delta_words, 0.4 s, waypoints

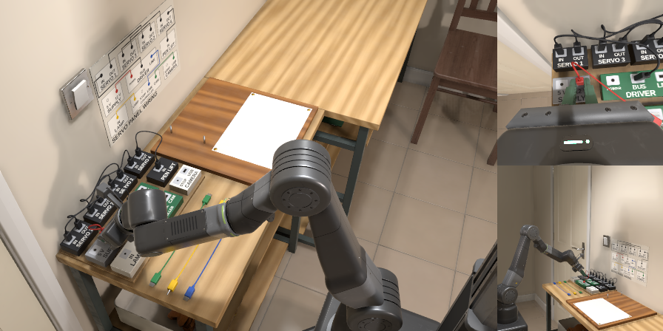R -336 989 711, -59 77 26, 40 0 92, 14. Base. Camera 1045, 0 72 69, 100 -1 0

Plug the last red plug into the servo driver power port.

R right 2 tipright 1 open 10 B500500500
